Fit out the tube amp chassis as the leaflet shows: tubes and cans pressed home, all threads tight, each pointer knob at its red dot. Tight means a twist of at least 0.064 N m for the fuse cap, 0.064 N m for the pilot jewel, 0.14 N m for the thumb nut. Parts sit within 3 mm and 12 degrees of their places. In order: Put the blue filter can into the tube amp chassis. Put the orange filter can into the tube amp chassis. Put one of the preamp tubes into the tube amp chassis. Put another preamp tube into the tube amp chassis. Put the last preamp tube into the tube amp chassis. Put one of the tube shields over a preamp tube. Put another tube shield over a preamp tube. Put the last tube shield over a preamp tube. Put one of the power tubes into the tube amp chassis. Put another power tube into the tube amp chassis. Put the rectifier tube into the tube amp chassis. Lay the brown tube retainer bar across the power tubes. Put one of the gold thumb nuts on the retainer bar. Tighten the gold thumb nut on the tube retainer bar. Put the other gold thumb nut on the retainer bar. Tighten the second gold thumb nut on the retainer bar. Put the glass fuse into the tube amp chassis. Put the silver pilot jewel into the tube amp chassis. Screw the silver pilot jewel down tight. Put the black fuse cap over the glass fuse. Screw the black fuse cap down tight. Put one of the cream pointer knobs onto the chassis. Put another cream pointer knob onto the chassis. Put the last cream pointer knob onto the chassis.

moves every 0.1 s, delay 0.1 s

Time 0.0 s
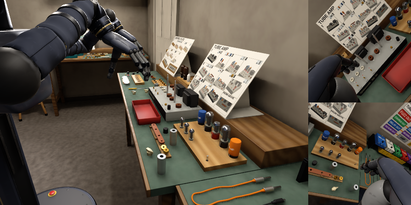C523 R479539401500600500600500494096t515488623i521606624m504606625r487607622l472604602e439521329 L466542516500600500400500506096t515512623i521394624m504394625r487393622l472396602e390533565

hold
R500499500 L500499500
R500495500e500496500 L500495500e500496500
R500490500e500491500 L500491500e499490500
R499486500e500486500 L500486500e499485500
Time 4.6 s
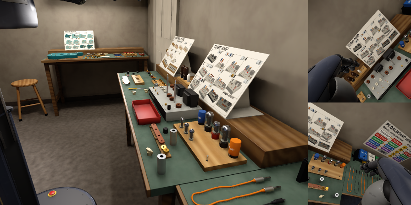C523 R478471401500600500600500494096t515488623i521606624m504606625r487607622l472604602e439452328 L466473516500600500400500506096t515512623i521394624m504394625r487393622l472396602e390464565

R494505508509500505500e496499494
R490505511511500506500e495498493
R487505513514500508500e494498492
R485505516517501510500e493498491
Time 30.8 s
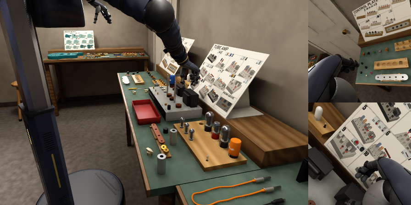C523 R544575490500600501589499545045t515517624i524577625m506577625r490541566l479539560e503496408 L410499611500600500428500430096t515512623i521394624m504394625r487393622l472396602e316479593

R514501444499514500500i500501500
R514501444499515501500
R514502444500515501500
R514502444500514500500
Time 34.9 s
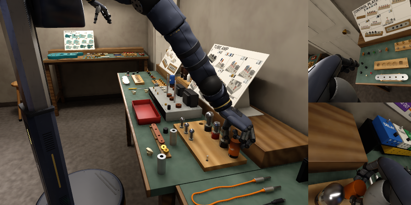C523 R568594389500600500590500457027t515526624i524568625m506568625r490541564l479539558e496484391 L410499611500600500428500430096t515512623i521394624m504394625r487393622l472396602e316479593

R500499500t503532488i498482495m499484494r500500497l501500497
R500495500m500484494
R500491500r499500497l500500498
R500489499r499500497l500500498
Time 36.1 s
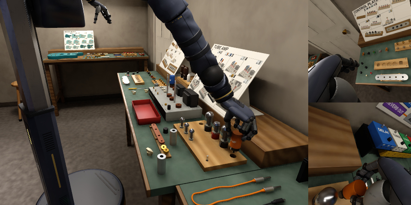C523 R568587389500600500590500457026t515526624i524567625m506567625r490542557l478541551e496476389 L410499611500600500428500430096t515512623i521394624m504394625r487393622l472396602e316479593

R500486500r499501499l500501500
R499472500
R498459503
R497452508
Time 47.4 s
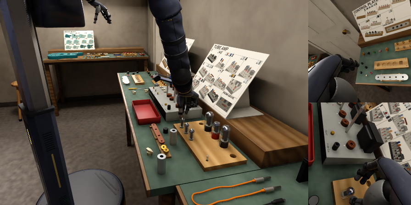C523 R530592439500600500543500590032t515523624i524570626m506570625r490540566l479539559e498472390 L410499611500600500428500430096t515512623i521394624m504394625r487393622l472396602e316479593

R499521498
R500513500
hold
R500500500
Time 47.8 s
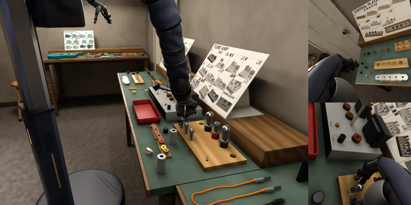C523 R530599438500600500543500590032t515523624i524570626m506570625r490540566l479539559e499479393 L410499611500600500428500430096t515512623i521394624m504394625r487393622l472396602e316479593

Rt500504500i500495500m500496500
Rt500505500
Ri500494500m500496500
Rt500504500i500494500m500496500
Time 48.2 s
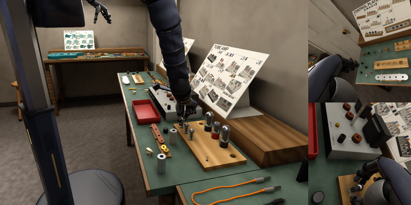C523 R529599438500600500543500590025t515527624i524566626m506567625r490540566l479539559e499479393 L410499611500600500428500430096t515512623i521394624m504394625r487393622l472396602e316479593

Rt500504500i500494500m500496500
Rt500504500i500494500m500496500
Rt500504500i500494500m500496500
Rt500499500i500499499m500496500
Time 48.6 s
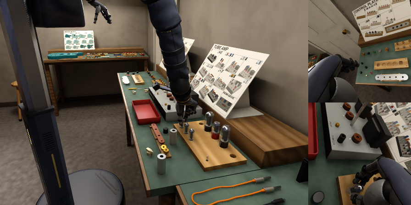C523 R529599438500600500543500590016t515530624i524561626m506562625r490540566l479539559e499479393 L410499611500600500428500430096t515512623i521394624m504394625r487393622l472396602e316479593

Rm500495500
Rt501505499i499495499m500499500
Rt501513497i499492499m500498499r500500498l500500499
Rt501516496i498491498m500497498r500500497l500500497
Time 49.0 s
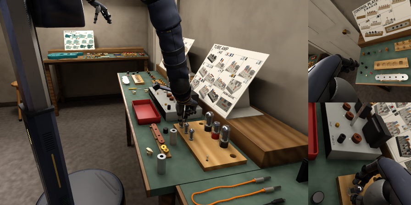C523 R530599438500600500543500590015t515529625i524559626m506560626r490540566l479539559e499479393 L410499611500600500428500430096t515512623i521394624m504394625r487393622l472396602e316479593

hold
Ri498491497m500494497r500500497
R500495499t502514496r500500497l501501498
R500490499i498490497l501501498
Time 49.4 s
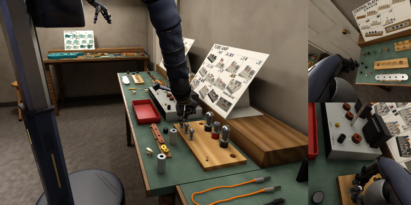C523 R529599438500600500543500590013t514531624i524558626m507560625r490540562l479539556e499479393 L410499611500600500428500430096t515512623i521394624m504394625r487393622l472396602e316479593

R500487500i498491497r500500497l501501498
R499486501l500500498
R500491501m499495498r500501497l500500498
hold
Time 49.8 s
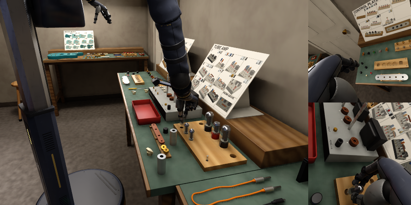C523 R529593438500600500543500590013t514531625i524558626m507560625r490540559l479540553e499475391 L410499611500600500428500430096t515512623i521394624m504394625r487393622l472396602e316479593

R500500500t503515496l500501498
hold
Ri498491497r499501499
hold
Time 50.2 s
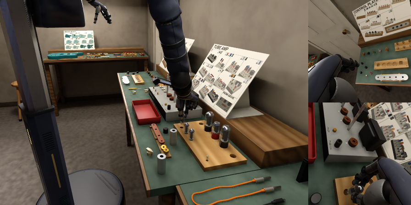C523 R530593438500600500543500590013t515531625i524558626m506560625r490541557l478541551e498474391 L410499611500600500428500430096t515512623i521394624m504394625r487393622l472396602e316479593

hold
Rr500501499e497501497
hold
R499497499
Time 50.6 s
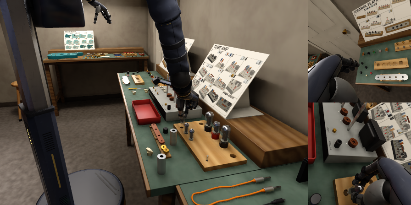C523 R529593438500600500543500590013t515531625i524558626m506560625r490542556l478541551e498474390 L410499611500600500428500430096t515512623i521394624m504394625r487393622l472396602e316479593

R500483501
R500469500
R501456499
R500448500
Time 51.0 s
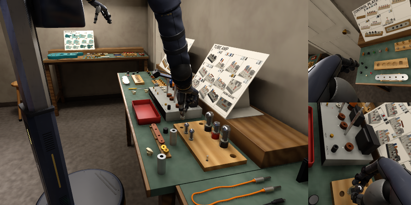C523 R530584438500600500543500590013t515531625i524558626m506560625r490542556l478541551e497469388 L410499611500600500428500430096t515512623i521394624m504394625r487393622l472396602e316479593

R499445503i498489496r500501500e492451494
R498447508t503517495i497488496m500494498
R495455521t503518494i497488495m500493497
R494465534
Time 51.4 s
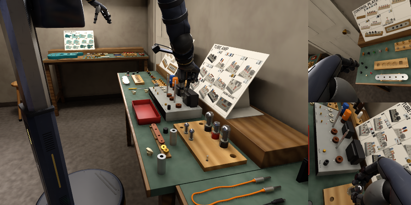C523 R529561440500600500543500590013t515531625i524558626m506560625r490543556l478541551e494449385 L410499611500600500428500430096t515512623i521394624m504394625r487393622l472396602e316479593

R492480545
R492492552
R491498555
R492499555
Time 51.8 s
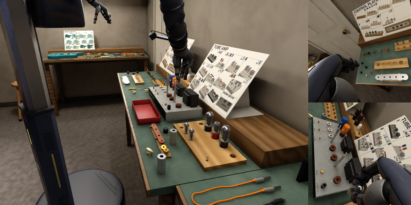C523 R526554460500600500543500590012t515532625i524558626m506560625r490543556l478541551e496445389 L410499611500600500428500430096t515512623i521394624m504394625r487393622l472396602e316479593

R493499553
R493498551e484594489
R492497550e485595507
R491496559e494586529
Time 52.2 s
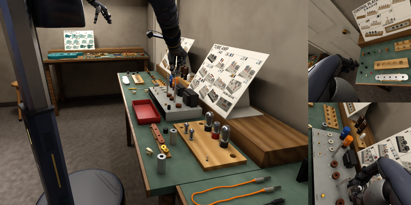C523 R522554481499600500544501590012t515532624i524558626m506560625r490543556l478541551e495471387 L410499611500600500428500430096t515512623i521394624m504394625r487393622l472396602e316479593

R490499559
R492499557
R492498556
R492497554
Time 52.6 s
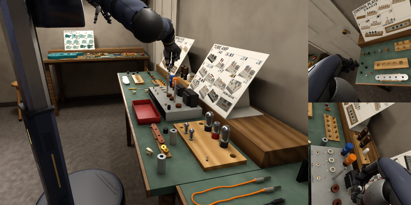C523 R518553507499600500543500590012t515532624i524557626m506560625r490543556l478541551e494503402 L410499611500600500428500430096t515512623i521394624m504394625r487393622l472396602e316479593

R491498552
R491499552
R491499553500501500500
R491501554
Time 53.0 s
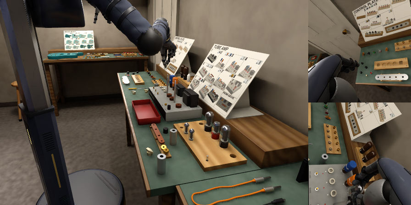C523 R514553529499600500543501590012t515532625i524557626m506560625r490543556l478541551e495516426 L410499611500600500428500430096t515512623i521394624m504394625r487393622l472396602e316479593

R492509550
R492519543
R494531529
R497540515
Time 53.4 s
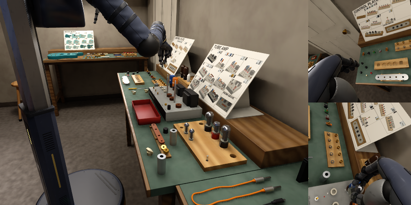C523 R510558550499600499544501590012t515532624i524557626m506560625r490543556l478541551e493521447 L410499611500600500428500430096t515512623i521394624m504394625r487393622l472396602e316479593

R499545505
R500544500
R500540499
R500532499
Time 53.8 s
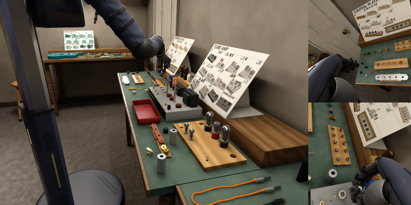C523 R510576552499600499544501590012t515532624i524557626m506560625r490543556l478541551e487525451 L410499611500600500428500430096t515512623i521394624m504394625r487393622l472396602e316479593

R500519499
hold
hold
hold
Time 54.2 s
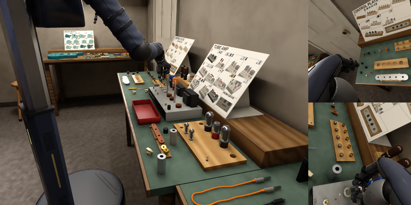C523 R510583552499600500544501590012t515532624i524557626m506560625r490543556l478541551e485527452 L410499611500600500428500430096t515512623i521394624m504394625r487393622l472396602e316479593

hold
R501504501
R501508502
R500508502t502517494i497488495m500494498
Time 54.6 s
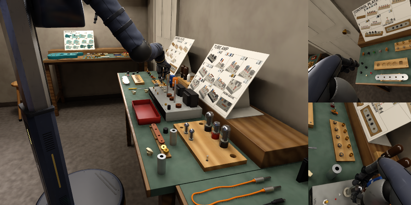C523 R510584552499600500544500590012t515532624i524557626m506560625r490543556l478541551e485527452 L410499611500600500428500430096t515512623i521394624m504394625r487393622l472396602e316479593

R500506501
R500505500
R500506499
hold
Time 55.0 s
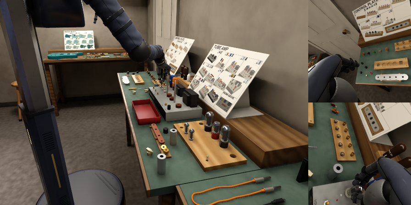C523 R510586553499600500544500590012t514531624i523557625m506560625r490543556l478541551e484527453 L410499611500600500428500430096t515512623i521394624m504394625r487393622l472396602e316479593

hold
hold
R501509499t503524491i497485494m500491496
R500514499t503526491
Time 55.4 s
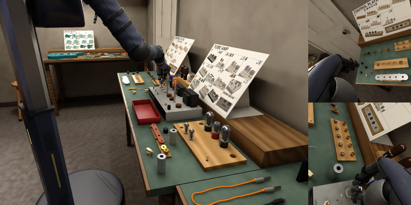C523 R510587553500600500544500590012t514531624i523557625m506560625r490543556l478541551e484528453 L410499611500600500428500430096t515512623i521394624m504394625r487393622l472396602e316479593

R500513498i497484494
Rm499491496
hold
hold
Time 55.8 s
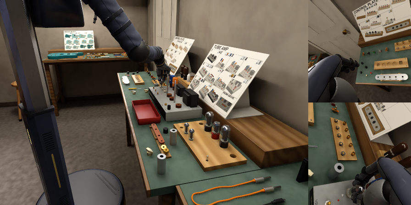C523 R510588553500600501544499590012t514531624i523556626m506559625r490543556l478541551e483528454 L409499611500600500428500430096t515512623i521394624m504394625r487393622l472396602e316479593

R501504498
R501500498t503520494i498489496m500494498
R501500499t501507498i499496498m500497499
R501500499t500499500i500500499m500500499
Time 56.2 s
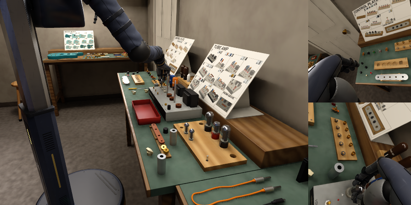C523 R510588553499600500544500590012t514531624i523557626m506560625r490543556l478541551e483528453 L410499611500600500428500430096t515512623i521394624m504394625r487393622l472396602e316479593

Rt500498500i500502500m500502500
Rt500497500i500503500m500503500
Rt500496500i499504500m500504500
Rt501493500i500512500m500509500r500498503l500500503
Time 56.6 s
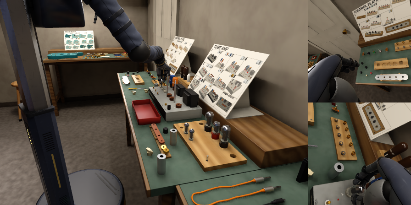C523 R510588553499600500544500590018t514528624i523560626m506563625r490543556l478541551e484528453 L410499611500600500428500430096t515512623i521394624m504394625r487393622l472396602e316479593

Rt501496500i500512499m500506500r500497504l500499503
Ri501507500r500498507l501498506
hold
R499498500m501501500r500500504l500500503
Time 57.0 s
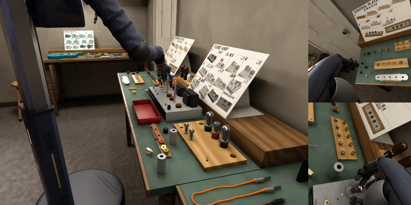C523 R510588553499600500544501590032t515523624i523571625m506569625r490540562l479540556e484528453 L410499611500600500428500430096t515512623i521394624m504394625r487393622l472396602e316479593

R500490500i500499500r500500502l500500502
R501481500r500500502l500500502
R501476500
R500478499
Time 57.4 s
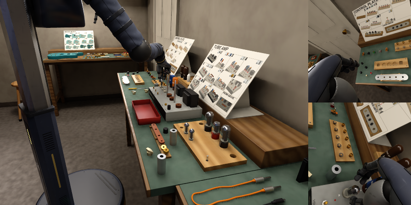C523 R511582553500600500544500590032t515523624i524570626m507570625r490540565l479539559e485527452 L410499611500600500428500430096t515512623i521394624m504394625r487393622l472396602e316479593

R499487499e506496498
hold
R500500500
hold
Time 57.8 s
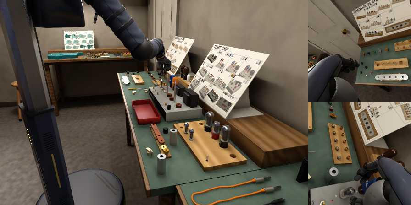C523 R510578552500600500544500590032t515523624i524570625m507570625r490540566l479539559e487526451 L410499611500600500428500430096t515512623i521394624m504394625r487393622l472396602e316479593

R500498500
R500487499
R500474496500501499500
R502466485
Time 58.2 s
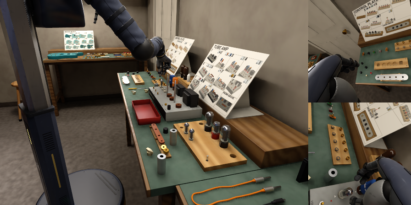C523 R510574552500600500544500590032t515523624i524570625m507570625r490540566l479539559e487525451 L410499611500600500428500430096t515512623i521394624m504394625r487393622l472396602e316479593

R505466472500502500500
R508476459500503501500
R509488450500504501500
R509495446500504500500
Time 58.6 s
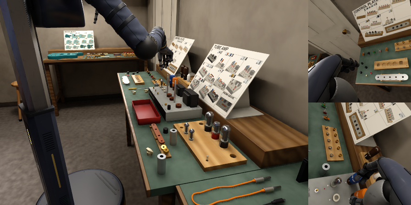C523 R513562539500600500547500588032t515523624i524570625m507570625r490540566l479539559e491523441 L410499611500600500428500430096t515512623i521394624m504394625r487393622l472396602e316479593

R509498446499504500500
R508500447499504501500
R508500447500504501500
R509501447500504500500
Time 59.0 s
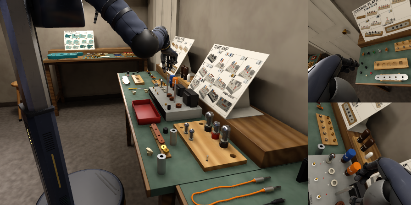C523 R517561516500600500553500585032t515523624i524570625m507570625r490540566l479539559e491517419 L410499611500600500428500430096t515512623i521394624m504394625r487393622l472396602e316479593

R509501447499504500500e499465452
R509502446499504500500
R510501446500504500500
R509501447500504500500
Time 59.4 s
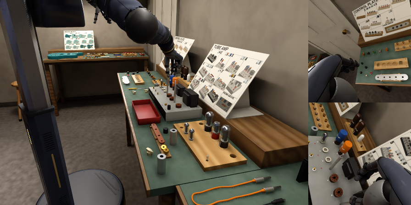C523 R521562493500600500558500582032t515523624i524570625m507570625r490540566l479539559e490503398 L410499611500600500428500430096t515512623i521394624m504394625r487393622l472396602e316479593

R509500449500504500500
R508500459500503500500e509443484
R506500469499503500500e514447496
R506501474e519446506
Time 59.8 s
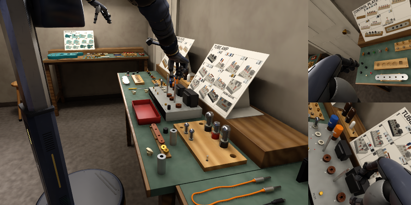C523 R524562474501600501562499579032t515523624i524570625m507570625r490540566l479539559e492479385 L410499611500600500428500430096t515512623i521394624m504394625r487393622l472396602e316479593

R505501477500502500500
R504501474500502501500
R504500469500502501500
R506499464500503500500
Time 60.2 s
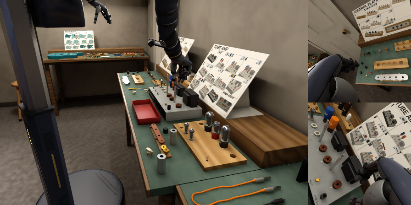C523 R527562463500600500564500577032t515523624i524570625m507570625r490540566l479539559e500457390 L410499611500600500428500430096t515512623i521394624m504394625r487393622l472396602e316479593

R507500460500504500500
R507501455500504500500
R507503453500504500500
R507507456500503501500
